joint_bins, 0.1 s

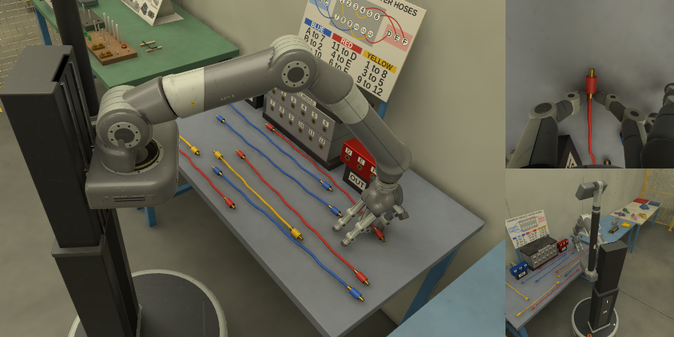R joints -2 65 -5 73 -6 44 151, 746 -11 24, 9 -1 -100, -97 -23 -8, 11, tips 0 -17 176, 30 125 157, 0 17 177, -30 121 160. Torso joints 866. Base. Camera 228 -830 1026, 11 73 -67, 99 -10 5

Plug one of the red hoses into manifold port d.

128 128 128 128 128 128 128 7 128 129 128 128 128 128 128 127 128 128 128 128 128 128 128 128
